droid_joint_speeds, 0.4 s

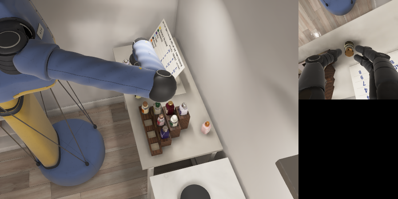R joints 85 28 -116 116 -66 -17 113, 571 -87 90, 0 -1 -100, 46 89 -1, 37, tips 0 -30 177, 15 29 178, -15 29 178. Torso joints 886. Base. Camera 383 -1058 1456, 14 54 -83, 97 -25 1

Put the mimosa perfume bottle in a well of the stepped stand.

[0.00, 0.00, 0.00, 0.00, 0.00, 0.00, 0.00, 0.82, 0.000, 0.020, 0.000, 0.000, -0.022, 0.000, 0.000, -0.020, 0.000, 0.001, 0.000, 0.000, 0.000]
